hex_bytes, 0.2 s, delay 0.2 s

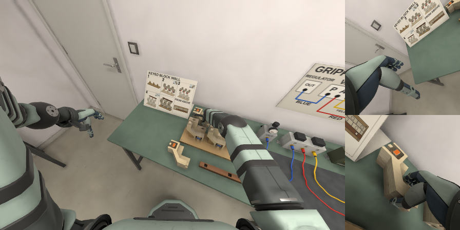R 239 690 546, -9 100 -2, 49 6 87, 54, tips 13 11 105, 18 77 106, 3 78 105, -11 78 102. L -325 397 292, 0 100 0, -2 0 -100, 79, tips 13 7 104, 17 -85 105, 3 -85 106, -11 -86 102. Base. Camera 727, 0 75 66, 100 0 0

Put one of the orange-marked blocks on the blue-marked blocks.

8048027BE80080080084D800800800800800800800800800800800800800800800800800800042800800800800800800800800800800800800800800800
